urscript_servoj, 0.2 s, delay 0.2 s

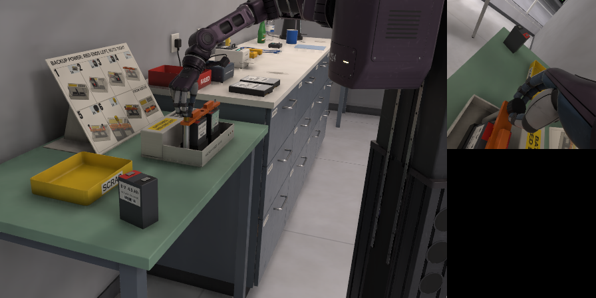R joints 94 84 -118 110 105 -35 -39, 408 -300 149, 0 0 -100, 63 77 0, 20, tips 12 23 104, 20 56 105, 5 56 105, -8 33 50, -17 33 45. Torso joints 751. Base. Camera 548 866 484, -19 -92 -35, -98 19 4
servoj([1.6400, 1.4622, -2.0612, 1.9195, 1.8377, -0.6067, -0.6755])
rq_move(191)
set_thumb([0.012, 0.023, 0.104])
set_index([0.020, 0.056, 0.105])
set_middle([0.005, 0.056, 0.105])
set_ring([-0.008, 0.033, 0.050])
set_little([-0.017, 0.033, 0.045])
set_torso([0.751])
set_base([0.000, 0.000, 0.0000])

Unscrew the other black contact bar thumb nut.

servoj([1.5553, 1.2240, -1.9566, 1.5600, 2.2738, -1.1654, -1.7029])
rq_move(238)
set_thumb([0.015, 0.045, 0.096])
set_index([0.018, 0.043, 0.101])
set_middle([0.005, 0.041, 0.098])
set_ring([-0.009, 0.034, 0.048])
set_little([-0.017, 0.034, 0.044])
set_base([0.000, 0.000, -0.0001])
